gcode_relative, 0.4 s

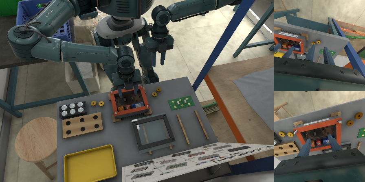R 418 -177 82, 13 -3 -99, 21 98 0, 57. L 361 1 137, 29 -8 -96, 22 97 -1, 28. Base. Camera 759 -321 738, -44 24 -86, 44 90 3

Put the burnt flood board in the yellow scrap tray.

T1 G91 G1 X0.0 Y0.1 Z-10.1
